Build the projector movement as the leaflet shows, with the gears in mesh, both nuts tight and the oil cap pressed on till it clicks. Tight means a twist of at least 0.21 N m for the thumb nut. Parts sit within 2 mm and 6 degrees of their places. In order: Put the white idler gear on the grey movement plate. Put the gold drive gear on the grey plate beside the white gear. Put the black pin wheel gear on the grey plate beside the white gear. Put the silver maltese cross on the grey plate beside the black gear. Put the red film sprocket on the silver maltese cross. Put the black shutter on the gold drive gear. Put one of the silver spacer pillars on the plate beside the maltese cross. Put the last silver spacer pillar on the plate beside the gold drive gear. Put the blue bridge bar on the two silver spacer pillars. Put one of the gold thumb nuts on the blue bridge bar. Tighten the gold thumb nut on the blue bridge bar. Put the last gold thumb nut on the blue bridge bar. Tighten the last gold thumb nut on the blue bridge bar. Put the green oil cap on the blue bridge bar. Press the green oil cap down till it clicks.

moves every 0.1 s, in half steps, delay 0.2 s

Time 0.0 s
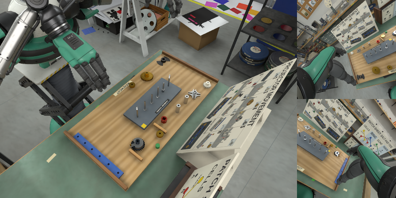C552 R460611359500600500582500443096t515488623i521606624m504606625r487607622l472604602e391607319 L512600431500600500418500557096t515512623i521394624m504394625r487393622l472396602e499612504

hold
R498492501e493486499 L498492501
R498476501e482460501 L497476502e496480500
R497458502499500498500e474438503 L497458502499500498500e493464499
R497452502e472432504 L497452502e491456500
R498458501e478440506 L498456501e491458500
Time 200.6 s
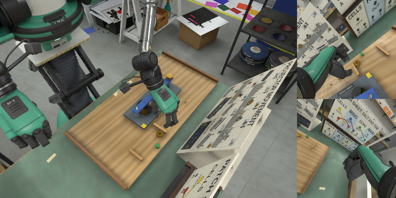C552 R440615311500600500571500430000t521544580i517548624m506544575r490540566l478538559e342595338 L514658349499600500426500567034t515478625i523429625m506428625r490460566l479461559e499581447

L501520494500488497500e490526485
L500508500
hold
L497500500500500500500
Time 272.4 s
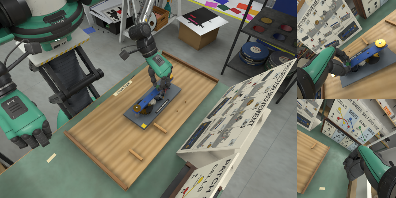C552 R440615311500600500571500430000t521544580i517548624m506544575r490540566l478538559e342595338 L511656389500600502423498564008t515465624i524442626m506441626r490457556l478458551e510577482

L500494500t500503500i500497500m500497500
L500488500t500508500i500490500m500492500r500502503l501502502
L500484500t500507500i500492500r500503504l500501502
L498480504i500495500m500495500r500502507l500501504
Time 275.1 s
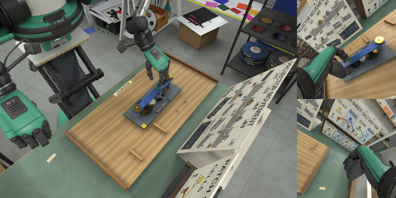C552 R439615311500600500571500430000t521544580i517548624m506544575r490540566l478538559e342595338 L509653393500600501423499564027t515474624i524432625m506432626r490460566l479461560e510576487

L512502477
L509506480
L504512489i500501500e499498486
L502518496
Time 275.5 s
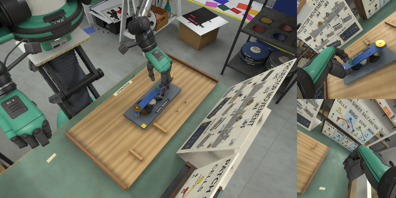C552 R439615311500600500571500430000t521544580i517548624m506544575r490540566l478538559e342595339 L511652390499600502423498564027t515474624i524431626m506432626r490460566l479461560e510576484

L501518502
L500516503
hold
L500504500
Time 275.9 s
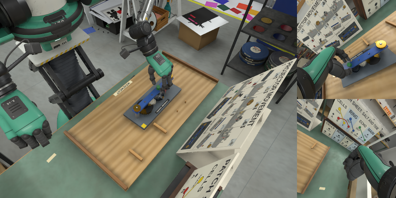C552 R440615311500600500571500430000t521544580i517548624m506544575r490540566l478538559e342595338 L512655389499600502423498564027t515474624i523432626m506432626r490460566l479461560e510577482

hold
hold
Lt500497500i500504500m500504500
Lt500495500i500506500m500506500
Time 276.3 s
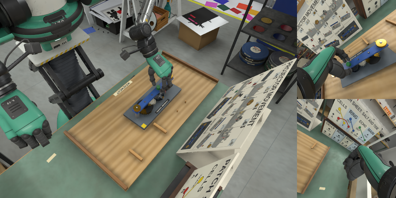C552 R440615311500600500571500430000t521544580i517548624m506544575r490540566l478538559e342595338 L512657389499600502423498564027t515474624i523432626m506432626r490460566l479461560e510577482

Li500506500
Lt500496500i500506499m500506499
Lt500496500i500506500m500506500
Lt500496500i500506500m500506500
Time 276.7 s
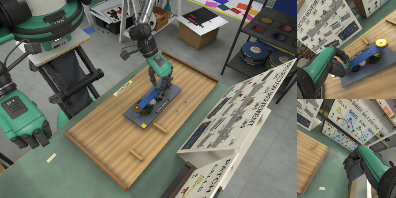C552 R440615311500600500571500430000t521544580i517548624m506544575r490540566l478538559e342595338 L512657389499600502423498564017t515470624i524438626m506437626r490460566l479461560e510577482

Lt500496500i500500499m500505500
Lt500498500i500499499m500506499
Lt500497499i499505499m500502499r500500499
Lt500496498r500500497l500499498
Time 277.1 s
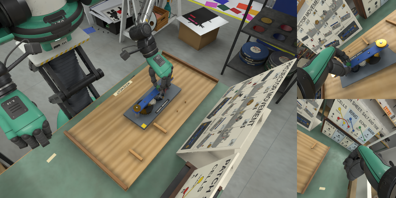C552 R440615311500600500571500430000t521544580i517548624m506544575r490540566l478538559e342595338 L512656389499600502423498564009t515467625i524441626m506443626r490460566l479461560e510577482

Li499506499
Lt500496499r500500497l500500497
Lm500502499r500500497l500500498
Lr500499498l500499498
hold
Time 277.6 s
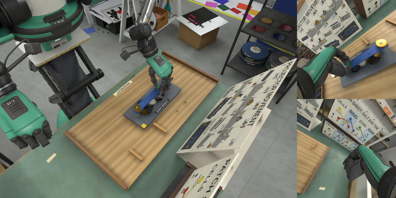C552 R440615311500600500571500430000t521544580i517548624m506544575r490540566l478538559e342595338 L512657389500600502423498564008t515466624i524442626m506443626r490460563l479461557e510577482

L498498501
hold
L498496501
L498494501
L498494501
L498494501
hold
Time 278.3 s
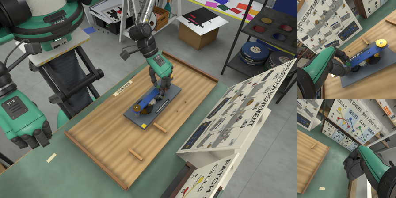C552 R440615311500600500571500430000t521544580i517548624m506544575r490540566l478538559e342595338 L512656389499600502423498564008t515466624i524442626m506443626r490459561l479460555e510577482

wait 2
L500494500
L500492500
L497492500
L498492501
hold
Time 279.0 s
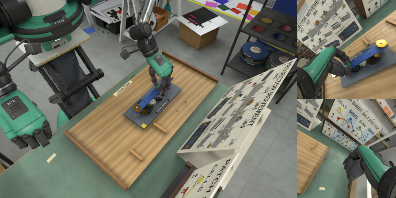C552 R440615311500600500571500430000t521544580i517548624m506544575r490540566l478538559e342595338 L512656389499600502423498564009t515467624i524442626m506443626r490459561l479460555e510577482

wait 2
Lt501497499i500503499r500500499
L498496501t500499500i500501500m500501500r500500499
Lt500501500i500499500m500499500r500500501
L497494500t500502500i499499500m500498500r500500501
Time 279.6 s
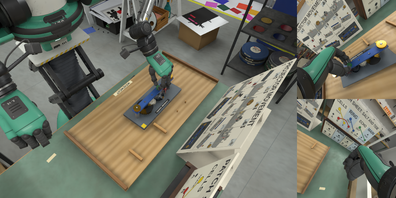C552 R440615311500600500571500430000t521544580i517548624m506544575r490540566l478538559e342595338 L512655389499600502423498564008t515466624i524442626m506443626r490459561l479460555e510577482

Lt500503500i500498500m500498500
L500492500t500503500i500497500m500497500
L501478502t500506500i500493500m500493500l500500501
L500460503t500510500i500489499m500488499r500500502l500500502
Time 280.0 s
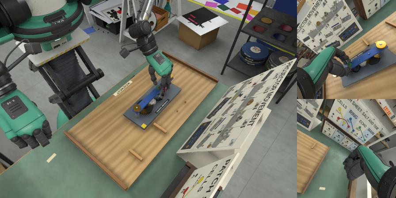C552 R440615311500600500571500430000t521544580i517548624m506544575r490540566l478538559e342595338 L512654389499600502423498564011t515468624i524441626m506441626r490459562l479460555e510576482

L493436514t500513500i500487499m500486499r500501503l500501503e492472525
L484418528t500508500m500490500
L472418551r500500502l501501502
L462432570r500500502
